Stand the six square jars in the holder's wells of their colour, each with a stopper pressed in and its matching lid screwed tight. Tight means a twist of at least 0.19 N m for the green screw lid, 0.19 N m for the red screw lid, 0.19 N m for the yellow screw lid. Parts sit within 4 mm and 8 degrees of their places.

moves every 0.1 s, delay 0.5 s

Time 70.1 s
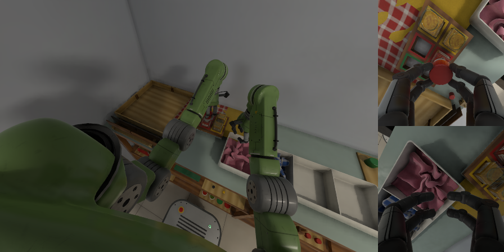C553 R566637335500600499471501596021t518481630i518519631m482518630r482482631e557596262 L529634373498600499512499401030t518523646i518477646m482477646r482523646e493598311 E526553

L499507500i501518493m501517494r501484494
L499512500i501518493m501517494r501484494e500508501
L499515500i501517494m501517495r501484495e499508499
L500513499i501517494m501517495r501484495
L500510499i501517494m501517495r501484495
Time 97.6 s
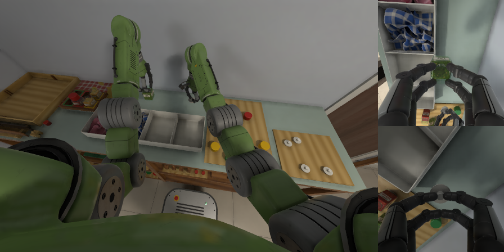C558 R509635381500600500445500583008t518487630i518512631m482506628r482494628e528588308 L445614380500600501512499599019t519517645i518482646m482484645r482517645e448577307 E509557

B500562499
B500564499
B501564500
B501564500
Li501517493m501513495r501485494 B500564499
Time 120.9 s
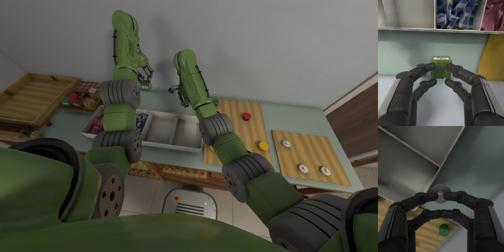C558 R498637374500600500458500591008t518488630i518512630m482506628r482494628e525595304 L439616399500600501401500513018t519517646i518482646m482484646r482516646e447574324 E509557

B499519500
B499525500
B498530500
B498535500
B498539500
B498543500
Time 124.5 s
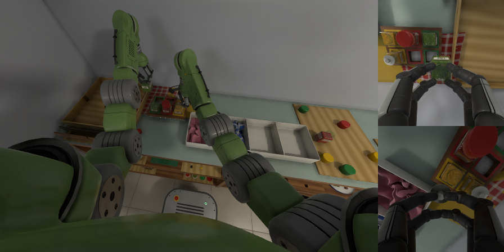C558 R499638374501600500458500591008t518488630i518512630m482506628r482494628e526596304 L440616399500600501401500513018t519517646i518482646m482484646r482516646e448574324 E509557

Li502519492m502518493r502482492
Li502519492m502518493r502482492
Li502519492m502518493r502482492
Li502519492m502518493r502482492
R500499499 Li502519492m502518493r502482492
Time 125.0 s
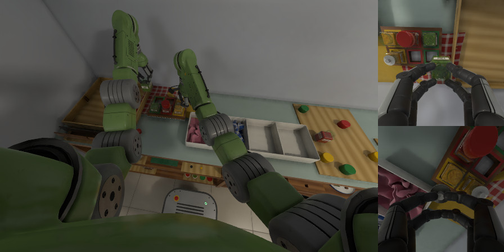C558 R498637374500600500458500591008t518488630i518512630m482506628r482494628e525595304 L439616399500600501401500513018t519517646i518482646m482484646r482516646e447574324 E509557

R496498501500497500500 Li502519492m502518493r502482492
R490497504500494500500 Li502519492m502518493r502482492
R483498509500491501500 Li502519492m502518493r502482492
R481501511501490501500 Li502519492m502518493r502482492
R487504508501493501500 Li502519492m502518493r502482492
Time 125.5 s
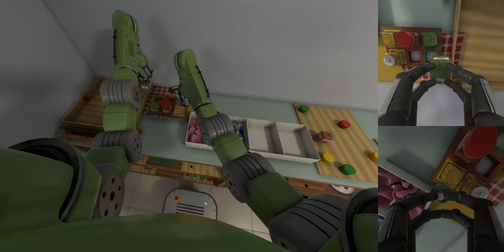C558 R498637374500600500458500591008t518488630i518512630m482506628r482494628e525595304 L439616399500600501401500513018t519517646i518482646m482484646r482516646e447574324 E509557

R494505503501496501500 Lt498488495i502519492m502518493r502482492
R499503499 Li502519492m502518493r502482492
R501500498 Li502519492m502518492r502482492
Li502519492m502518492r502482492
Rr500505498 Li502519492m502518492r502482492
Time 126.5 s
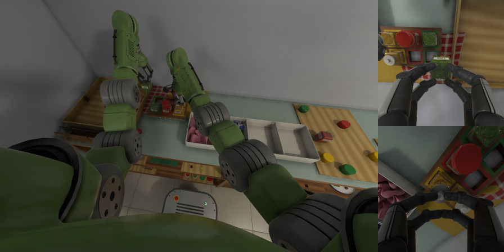C558 R489639380500600500444500583008t518488630i518512630m482506628r482494628e521586308 L439616399500600501401500513018t519517646i518482646m482484646r482516646e447574324 E509557

R502511498 L523534500i502519492m502518492r502482492
R501509498 L517533500i502519492m502518492r502482492
R501506497 L510524499i502519492m502518492r502482492
R502504497500500499500t500504499i500493497m500497498r500503499 L504514498i502519492m502518492r502482492
R502502497t500501500i500498500m500499500r500501500 L501506498i502519492m502518492r502482492
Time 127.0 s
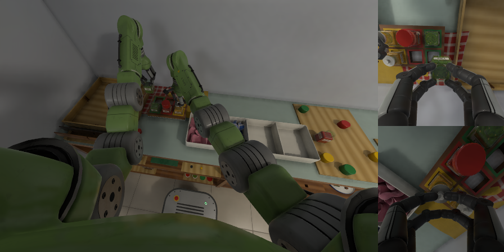C558 R489643379500600500444499583008t518488630i518512630m482506628r482494628e521589308 L445623400500600501401500513018t519517646i518482646m482484646r482516646e451582324 E509557

R502500497t500499500i500500501m500501500r500499500 Li502519492m502518492r502482492
R502497498t500498500i500502500m500501500r500499500 Li502519492m502518493r502482492
R504494497t500498500i500502500m500502499r500498499 Li502519492m502518493r502482492
R509488496t500498500i500503500m500502500r500497500 Li502519492m502518492r502482492
R513485495t500495500i500506500m500509500r500491500 Li502519492m502518492r502482492
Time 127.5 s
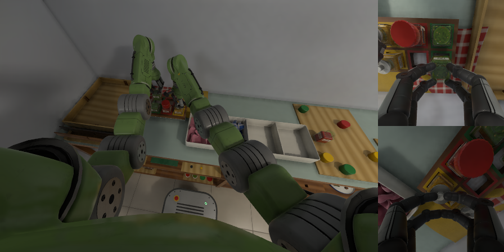C558 R489646380500600501444499583009t518488630i518512630m482506629r482494628e520589308 L451637400500600501401500513018t519517646i518482646m482484646r482516646e453590324 E509557

R515488494t500496500i500506500m500509501r500491501 Li502519492m502518492r502482492
R514494495i500503500m500508501r500493501 Li502519492m502518492r502482492
Ri500500501m500504501r500496501 Li502519493m502518493r502482493
R503498498i500499500m500502501r500498501 Li502519492m502518493r502482493
R501499497i500499500 Li502519492m502518493r502482493
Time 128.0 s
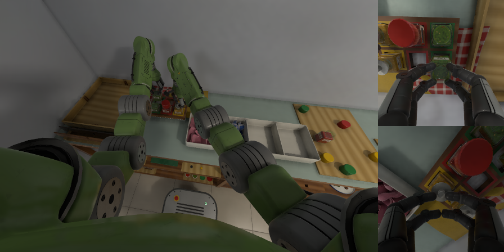C558 R491643379500600501444500583015t518485630i518516630m482509629r482491628e522590307 L451637400500600501401500513018t519517646i518482646m482484646r482516646e453590323 E509557

Rr500499501 Li502519492m502518492r502482492
Li502519492m502518492r502482492
Li502519492m502518492r502482492
Li502519492m502518492r502482492
R508498496500497500500 L501501499i502519492m502518493r502482492
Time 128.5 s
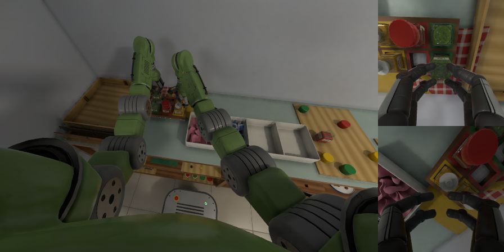C558 R495641378500600500444500583022t518481630i518519631m482518630r482482630e524592307 L451637400500600501401500513018t519517646i518482646m482484646r482516646e453590324 E509557

R517497494500493500500 L500505499i502519492m502518493r502482493
R532497490500487500500 L500510499500500499500i502519492m502518492r502482492
R547496485500481500500 L501514498i502519492m502518492r502482492
R557494482499478500500 L501514497i502519492m502518492r502482492
R561493482499476500500 L501512497t499489495i502517493m502516493r502484493
R561494482499475499500 L501507498t500495498i501508497m501507497r501493497
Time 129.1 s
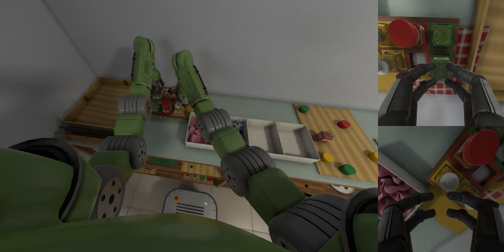C558 R497640377500600500442500581022t518481630i518519631m482518630r482482630e526594306 L451638401500600501401500513018t519517646i518482646m482484646r482516646e453591324 E509557

R561495482499474499500 L500501498t500501500i500499500m500500501r500500501
R561494482499474499500 L500497498m500499500r500501500
R562494482499475499500
R562494482499475499500 L502491498t499500500i500500499m500500499r500500499
R561495482499475499500 L504483498t499502500i500498500m500498500r500502500
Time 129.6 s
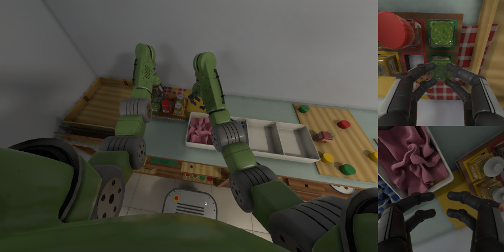C558 R524638370499600501416499554022t518481630i518519631m482518630r482482630e541601296 L450646401501600500401501513019t519517646i518482646m482484646r482516646e453595323 E509557

R561495482499475499500 L516475499501500500500t499510500i500491500m500490500r500510500
R562494481499474499500 L532471500t500516500i500485500m500484499r500517499
R560495482499475499500 L547476500501500500500t500512500i500489500m500487499r500513499
R558499483500476499500 L556485500502500500500t500504500i500495500m500494500r500506500
R545503487500482499500e517489494 L558495501502500500500e517499502
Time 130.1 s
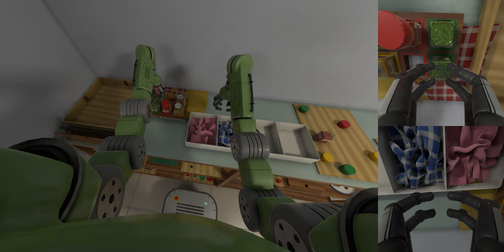C558 R556635361499600501400499509022t518481630i518519631m482518630r482482630e556598286 L451643401501600501401501513023t519519646i518480646m482481647r482518647e453593324 E509557

R528507491500489499500e510494497 L555500501502500500500e528496504
R513506495500494499500e505501500 L542504500e522495501
L525508499501500499500
L511506499
hold
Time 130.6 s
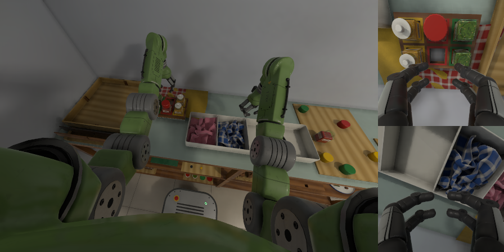C558 R588634352499600501407500464022t518481630i518519631m482518630r482482630e567593281 L472633402501600503401500513049t518533646i518468646m482467646r482533646e465589325 E509557

hold
hold
hold
hold
hold
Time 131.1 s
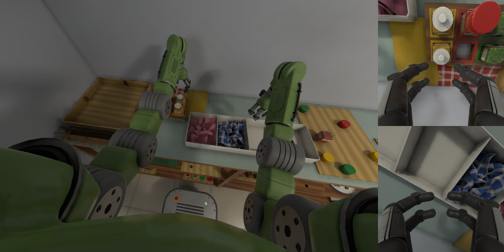C558 R593636351500600500410500456022t518481630i518519631m482518630r482482630e568593280 L489635403501600505401500513048t518532646i518468646m482468647r482532647e472588325 E509557

R498499500 L497500499
hold
hold
hold
hold
B501497499
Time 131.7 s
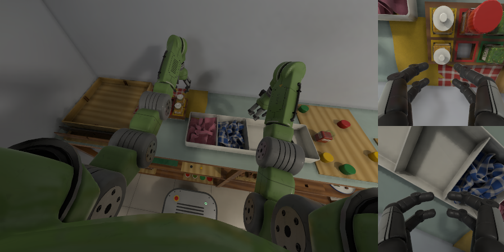C558 R593636351500600500410500457022t518481630i518519631m482518630r482482630e568593280 L488636403501600505401501513048t518532646i518468646m482468647r482532647e471588325 E509557

B501491498
B502485498
B503479497
B504473495
B505468494
B506463493
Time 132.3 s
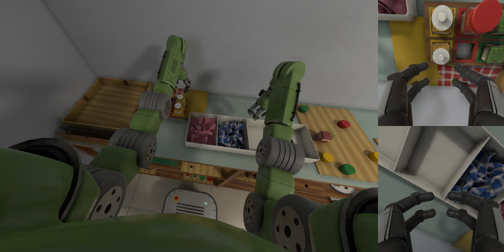C558 R593635351500600500410500457022t518481630i518519631m482518630r482482630e570593280 L489636403502600505401501513048t518532646i518468646m482468647r482532647e473588325 E509557

B506459492
B506454491
B507450491
L501498497 B508446490
B508443489
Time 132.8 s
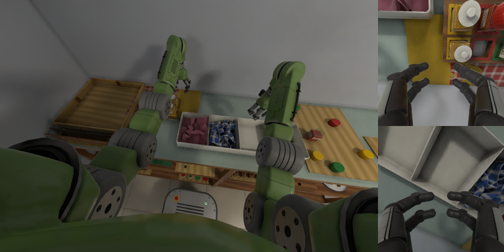C558 R593635351500600500410500457022t518481630i518519631m482518630r482482630e571593280 L488636403502600505401501513048t518532646i518468646m482468647r482532647e474588326 E509557

B508440489
B509437489
B509435488
B509434487
R500500498 B510433487
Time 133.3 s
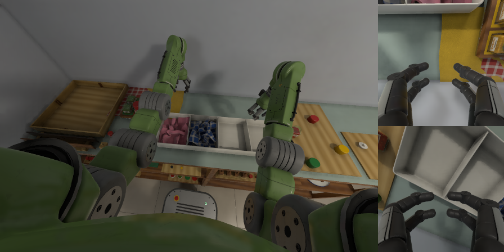C558 R593635351500600500410500457022t518481630i518519631m482518630r482482630e572593280 L488636403502600505401501513048t518532646i518468646m482468647r482532647e475588325 E509557

B510433488
B509434488
B509434488
B509435488
B509437488
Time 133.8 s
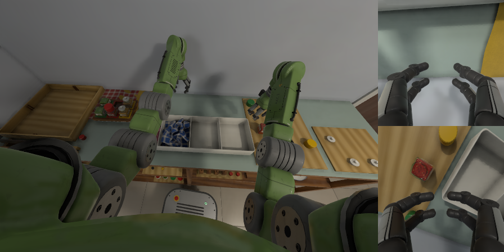C558 R593636351500600500410500457022t518481630i518519631m482518630r482482630e572593280 L488636403501600505401501513048t518532646i518468646m482468647r482532647e476588325 E509557

B509439488
B508442489
B508445490
B508449491
B507453492
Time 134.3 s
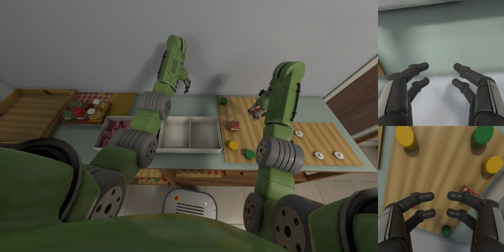C558 R592636351500600500410500457022t518481630i518519631m482518630r482482630e571593279 L488636403501600505401501513048t518532646i518468646m482468647r482532647e475588325 E509557

B506458492
B505462493
B505467494
B504473495
B503479496
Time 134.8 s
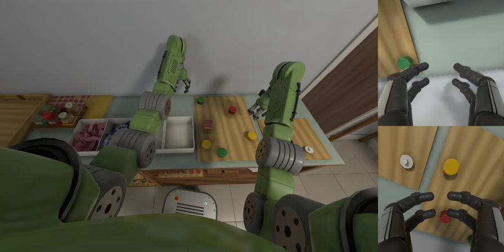C558 R592636351500600500410500457022t518481630i518519631m482518630r482482630e570593280 L488636403501600505401500513048t518532646i518468646m482468647r482532647e473588325 E509557

B502484497
B502490498
hold
hold
hold
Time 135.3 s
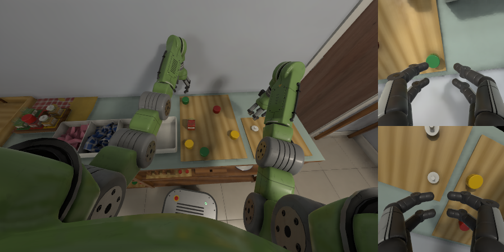C558 R592636351500600500410500457022t518481630i518519631m482518630r482482630e568593280 L488636403501600505401500513048t518532646i518468646m482468647r482532647e471588325 E509557

hold
hold
hold
R502508501 L501505499
R502518502 L501514500
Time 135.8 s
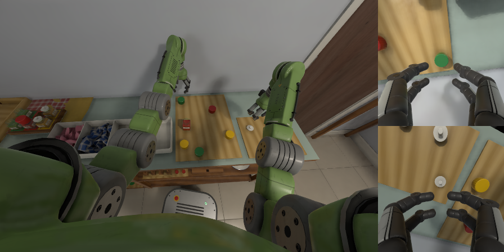C558 R592636351500600500410500457022t518481630i518519631m482518630r482482630e568593280 L488636403501600505401501513048t518532646i518468646m482468647r482532647e471588325 E509557

R501532502 L502525501
R500542501500500500500 L502532501
R500538499 L501527499
R500525499 L500518498501500500500
R499512498 L499508498
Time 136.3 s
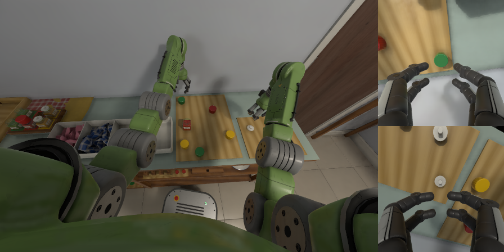C558 R593638352500600500410500457022t518481630i518519631m482518630r482482630e568595281 L488637403501600505401501513048t518532646i518468646m482468647r482532647e471589326 E509557

R499503498
hold
L499499498
R499500500
R498505499 L498502499
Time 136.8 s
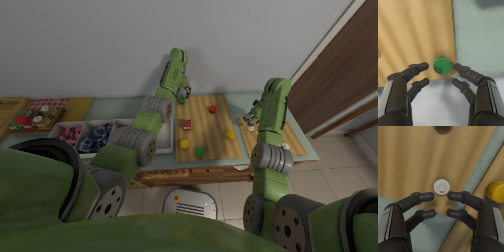C558 R594656352500600500410500457022t518481630i518519631m482518630r482482630e568605280 L489651403501600505401500513048t518532646i518468646m482468647r482532647e472594325 E509557

R498510499 L497505500
R499514499 L497507500
R499514499t500503500i500497500m500498500r500502500 L498508499
R499512498t500505500i500495500m500495500r500505500 L499512498
R499507499i500495500 L499514498t500498500i500502500m500503500r500497500
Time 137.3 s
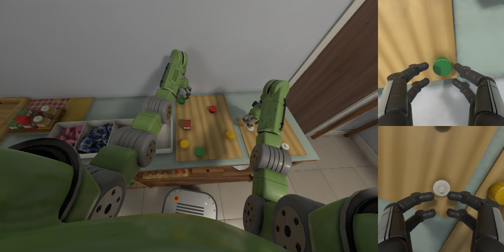C558 R593657352500600500410500457022t518481630i518519631m482518630r482482630e568606280 L489651404501600505401500513048t518532646i518468646m482468647r482532647e472594325 E509557

R500503499t500504500i500495500m500495500r500505500 L499512498t500492500i500508500m500508500r500492500
Ri500495500m500495500r500505500 L499507498t500488500i500512500m500512500r500488500
Rt500498500i500499500m500499500r500502500 Lt500488500i500511500m500512500r500488500
R499498499t500501499i500496497m500497498r500503498 L500500498t500498500i500504500m500504500r500496500
R497491499500499500500t500504496i500491494m500493495r500507495 Lt500496498i500507498m500508497r500494497
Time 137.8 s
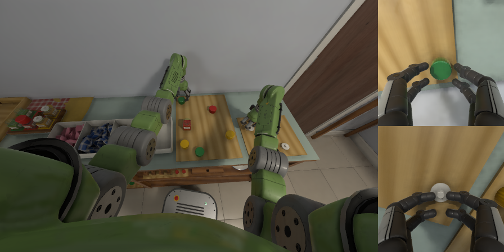C558 R593664352500600500410500457014t518485630i518515631m482514630r482485630e568609279 L489658404501600505401500513048t518532646i518468646m482468647r482532647e471595325 E509557

R492483500500496500500t500508496i500489494m500490494r500510494 L499499498t500490496i500515495m500516494r500486494
R477477502500489500500t500507496 L498492498500499500500t500486495i500519493m500520493r500481493
R461474503500481500500t500508497i500488495m500493497r500507497 L495483497500497500500t500491497i500512496m500512496r500488496
R449477504500475500500t500508497 L485471493500489500500
R443482505500472500500 L473465489500479500500t500491497i500512496m500512496r500488496
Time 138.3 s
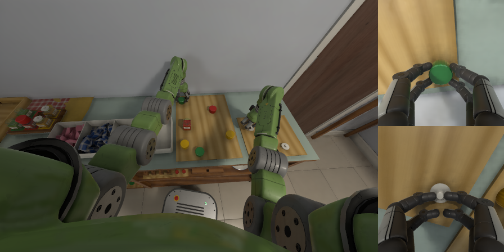C558 R593662352500600500410500456010t518486630i518512629m482509628r482491628e568609279 L489659404501600505401500513033t518525647i518475647m482475647r482524647e471595325 E509557

R441485505499471500500i500487493 L461468485500468500500t500489496i500514495m500515495r500485495
R441485505499471500500 L452476483499460500500t499488496i500516494m500517494r500483494
R442485506500471500500 L448481482499456500500t499488496i500517494m500518494
R442486506500471501500 L447482482499456500500r500483494
R442485505500471501500 L447483481499455500500
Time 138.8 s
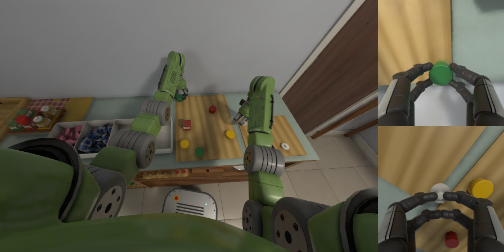C558 R571651355500600500432501427008t518487630i518512631m482506628r482494628e559603279 L483649402500600506400501496031t519523646i518477646m482477646r482523646e468598323 E509557

R443485505500471501500 L447483481499455501500
R443485505500471501500 L447483481499456501500
R443485505501471501500 L447482481499455500500
R443485505501471501500 L447482481499455500500
R443485505500471501500e472489517 L447483481499456500500
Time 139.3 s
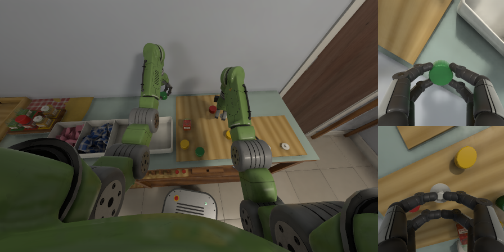C558 R540643358501600500481500402008t518487630i518512631m482506628r482494628e547596283 L456638393497600505433502426030t519523646i518477646m482477646r482523646e456602318 E509557

R443485505501471501500 L450485481499457501500
R444485506501472501500e469487517 L454489483499461501500
R444485505501472501500e468485518 L467496487499472500500
R444485505501471501500 L482502492500484500500
R446487506501472501500 L493503496500493501500t499490497i501514496m501514496r501486496
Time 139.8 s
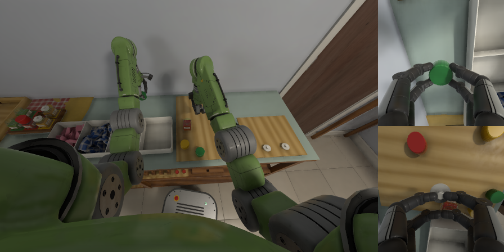C558 R508636362501600499536499407008t518487630i518512631m482506628r482494628e533588290 L427629384495600501510501400030t519523646i518477646m482477646r482522646e443596313 E509557

R450490506501474501500 Lt499492498i501511497m501511497r501489497
R465497503501481501500
R480503501501489502500 Lr501489497
R492504500 L502498498500500500500r501489497
Re499513501 Le501482496
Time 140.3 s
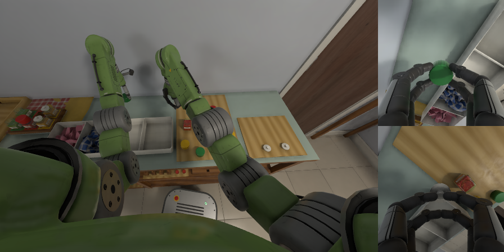C558 R477629365501600499579499439008t518487630i518512631m482506628r482494628e516577299 L412628378496600498552501415030t519523646i518477646m482477646r482523646e437593310 E509557

R502500499e500511500
R503501498501500500500e500507500
Re499501500
hold
hold
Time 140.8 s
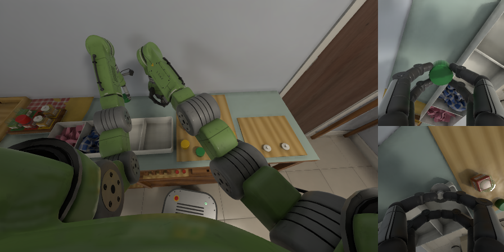C558 R466629366500600500589500455008t518487630i518512631m482506628r482494628e509572302 L412628378495600497552500415030t519523646i518477646m482477646r482523646e437590309 E509557

L501499498
hold
R504499497
hold
hold
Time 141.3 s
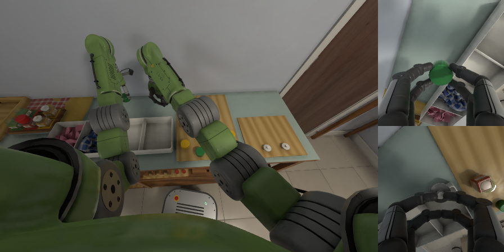C558 R466629367500600500589500455008t518487630i518512631m482506628r482494628e509573301 L412627378495600498553500415030t519523646i518477646m482477646r482523646e437588309 E509557

hold
hold
hold
B499503500
B498507500
B498510500
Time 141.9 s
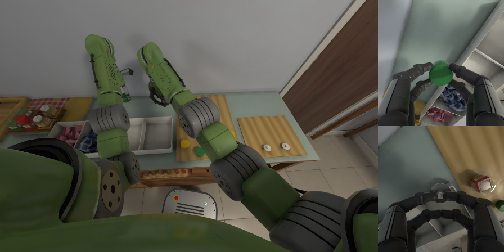C558 R467629366500600500589500455008t518487630i518512631m482506628r482494628e509574301 L412627378495600498553500415030t519523646i518477646m482477646r482523646e437588309 E509557

B497514500
B496518500
B494522500
B494524500
B493528500
B492532500
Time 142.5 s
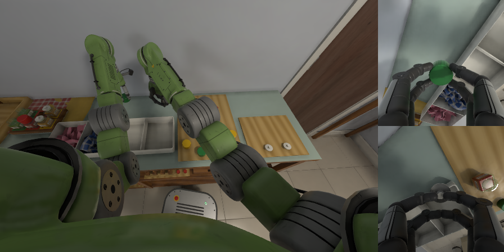C558 R466629366500600500589500455008t518487630i518512631m482506628r482494628e508574301 L411627378495600498553501415030t519523646i518477646m482477646r482523646e436588309 E509557

B491535500
B491537500
B490540501
B489543501
B489546500
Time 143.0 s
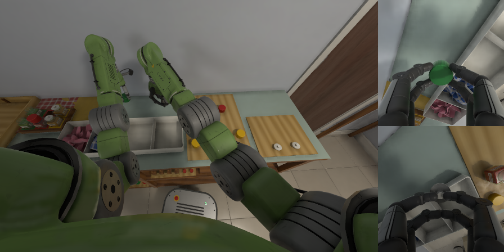C558 R466629366500600500589500455008t518487630i518512631m482506628r482494628e508574301 L411627378495600498553501415030t519523646i518477646m482477646r482523646e436588309 E509557

B488549500
B488551500
B487553500
B487554500
B486556500
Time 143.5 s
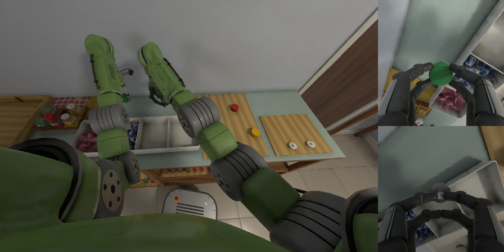C558 R466629366500600500589500455008t518487630i518512631m482506628r482494628e508574301 L411627378495600498553501415030t519523646i518477646m482477646r482523646e436588309 E509557

B486557500
B485559500
B485560501
B485560500
Lt499491497i501511497m501511497r501489497 B485561500
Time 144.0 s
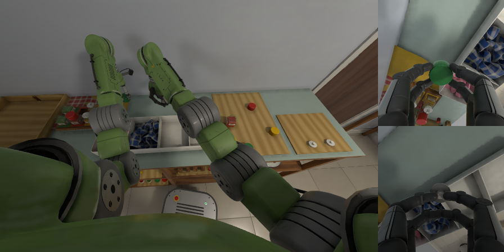C558 R467629366500600500589500455008t518487630i518512631m482506628r482494628e509574301 L411627378495600498553500415030t519523646i518477646m482477646r482523646e437588309 E509557

Li501511497m501511497r501489497 B485561500
Li501511497m501511497r501489497 B485561500
Li501511496m501512496r501489497 B485561500
Li501511496m501512496r501489497 B485561501
Li501511496m501512496r501489497 B485560501
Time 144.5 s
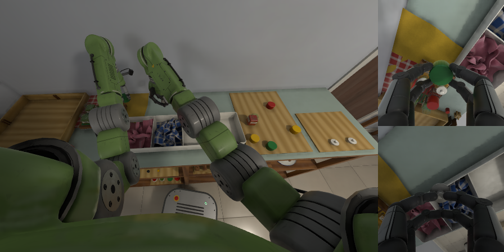C558 R467629366500600500589500455008t518487630i518512631m482506628r482494628e509574301 L412627378495600498553500415030t518523646i518477646m482477646r482523646e437588309 E509557

Li501511497m501511497r501489497 B486559500
Li501511497m501511497r501489497 B486557500
Li501511497m501511497r501489497 B486556500
Li501511497m501512497r501489497 B486555500
Li501511497m501512497r501489497 B487553500
